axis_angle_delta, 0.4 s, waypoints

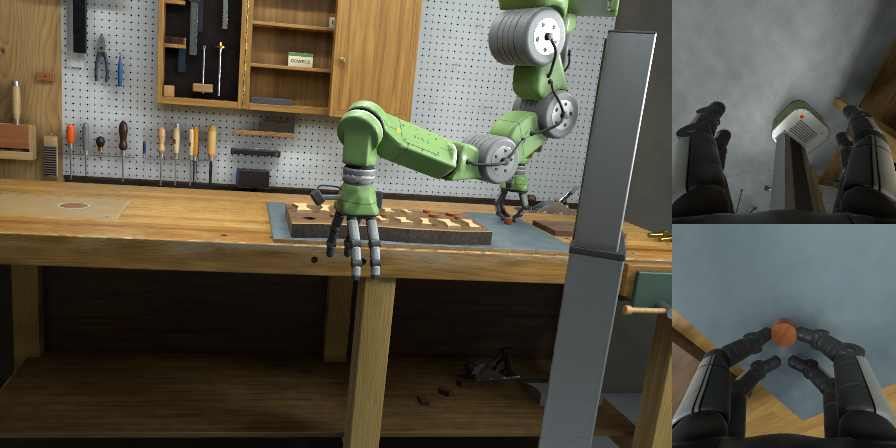R 155 -652 905, -1 -1 -100, 100 -9 0, 23, tips 19 -19 147, 18 20 146, -18 12 144, -18 -12 144. L 310 479 983, -1 0 -100, 65 -76 0, 126, tips 18 74 147, 18 -74 147, -18 -74 147, -18 74 147. Base. Camera -87 1599 1315, 35 -91 -22, -92 -38 8

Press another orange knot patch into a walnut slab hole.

right position: 0.0 0.0 3.5; rotation: -0.86 -0.51 -0.09 0.2; gripper: 0.9; thumb: 0.0 0.6 -0.2; index: 0.0 -0.9 -0.3; middle: 0.0 0.0 0.0; ring: 0.0 0.0 0.0
left position: 0.0 0.0 0.0; rotation: -1.00 -0.07 0.00 0.1
base: 0.0 0.0 0.0
